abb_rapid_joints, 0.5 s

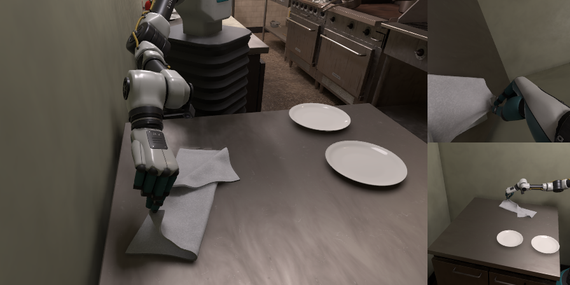R joints 25 55 51 33 -42 -11, 440 -785 90, 0 -41 -91, 93 -33 14, 0, tips 14 38 125, 16 53 126, 6 45 63, -10 43 56, -22 42 51. Torso joints 431. Camera 766 -1051 487, -48 69 -54, 82 58 0
MoveAbsJ [25.5,54.9,51.1,33.2,-41.5,-11.4], vmax, fine, tool0;
g_MoveTo 0.0;
Set_thumb [14.0,38.0,125.3];
Set_index [16.4,52.5,125.9];
Set_middle [6.3,44.9,62.6];
Set_ring [-9.9,43.2,55.8];
Set_little [-21.8,41.8,50.8];
Set_torso [431.1];

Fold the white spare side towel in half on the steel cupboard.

MoveAbsJ [24.3,55.4,52.4,33.2,-41.8,-10.2], vmax, fine, tool0;
Set_thumb [16.0,51.2,121.1];
Set_index [18.4,40.0,121.3];
Set_middle [6.3,44.9,63.0];
Set_ring [-10.1,42.8,55.5];
Set_little [-21.3,41.5,51.0];
